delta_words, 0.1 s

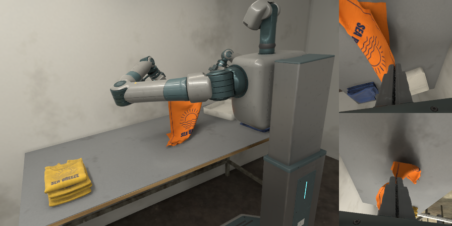R 220 402 1534, -58 77 -24, 48 9 -87, 2. L -29 401 1432, 44 84 31, -48 -7 87, 2. Base. Camera 665, -3 34 94, 100 8 0

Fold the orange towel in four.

R left 21 up 37 away 18 tipaway 1 tipleft 1 close 2 L left 16 up 36 near 3 tipaway 3 tipright 4 close 2 B500500500
